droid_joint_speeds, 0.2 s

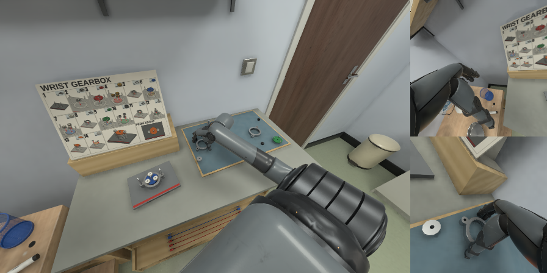R joints -4 42 -3 112 41 -63 2, 530 -361 24, 2 -1 -100, 97 25 2, 85, tips 17 -3 125, 28 98 125, 6 99 125, -13 40 65. L joints 89 87 -48 111 -96 103 -115, 480 218 432, 0 0 -100, -92 -40 0, 96, tips 17 13 122, 29 -106 123, 6 -107 125, -18 -107 121. Torso joints 724. Base. Head -38 45. Camera 114 -50 601, 55 -44 -71, -62 -78 0

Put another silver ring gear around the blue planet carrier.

[0.01, 0.00, 0.00, -0.01, 0.00, 0.00, 0.00, 0.46, 0.003, 0.085, -0.001, -0.006, -0.041, 0.004, 0.000, -0.044, -0.004, 0.000, -0.001, -0.006, 0.00, -0.01, -0.01, -0.01, -0.01, 0.00, 0.00, 0.00, 0.000, 0.000, 0.000, 0.000, 0.000, 0.000, 0.000, 0.000, 0.000, 0.000, 0.000, 0.000, 0.000, 0.000, 0.000, 0.00, 0.00, 0.00]
